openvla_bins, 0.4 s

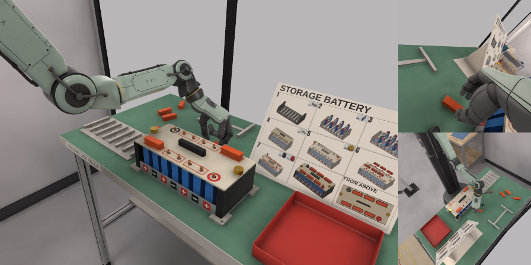R 55 20 968, -2 87 49, 95 16 -25, 35, tips 19 29 149, 31 84 150, 8 83 150, -13 49 79. Base. Camera 1414, 2 -87 -49

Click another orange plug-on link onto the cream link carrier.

128 133 131 127 128 129 79 128 128 128 128 128 128 128 128 128 128 128 128 128 128 128
